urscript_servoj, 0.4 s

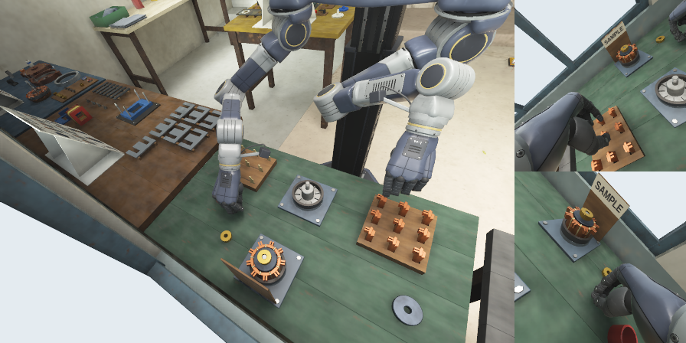R joints 46 55 -77 92 40 -67 24, 561 -165 836, -1 0 -100, 97 26 -1, 0, tips 15 43 123, 24 49 125, 6 49 124, -10 40 62, -21 40 56. L joints -62 60 72 134 -44 -102 -51, 394 193 953, 0 0 -100, -100 0 0, 14, tips 15 -27 124, 15 -67 126, 7 -44 74, -10 -40 66, -21 -39 60. Torso joints 530. Base. Camera 780 165 1441, -46 -45 -77, -53 83 -17
servoj([0.8086, 0.9523, -1.3449, 1.6000, 0.6951, -1.1776, 0.4204]) # right
rq_move(255) # right
set_thumb([0.015, 0.043, 0.123]) # right
set_index([0.024, 0.049, 0.125]) # right
set_middle([0.006, 0.049, 0.124]) # right
set_ring([-0.010, 0.040, 0.062]) # right
set_little([-0.021, 0.040, 0.056]) # right
servoj([-1.0741, 1.0441, 1.2556, 2.3363, -0.7741, -1.7810, -0.8819]) # left
rq_move(219) # left
set_thumb([0.015, -0.027, 0.124]) # left
set_index([0.015, -0.067, 0.126]) # left
set_middle([0.007, -0.044, 0.074]) # left
set_ring([-0.010, -0.040, 0.066]) # left
set_little([-0.021, -0.039, 0.060]) # left
set_torso([0.530])
set_base([0.000, 0.000, 0.0000])

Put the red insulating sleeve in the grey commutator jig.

servoj([0.8081, 1.0014, -1.2946, 1.6327, 0.7470, -1.2427, 0.4140]) # right
rq_move(102) # right
set_thumb([0.015, 0.009, 0.124]) # right
set_index([0.024, 0.084, 0.125]) # right
set_middle([0.007, 0.082, 0.125]) # right
set_ring([-0.010, 0.041, 0.065]) # right
set_little([-0.021, 0.039, 0.058]) # right
rq_move(218) # left
set_index([0.015, -0.067, 0.125]) # left
set_little([-0.021, -0.039, 0.059]) # left
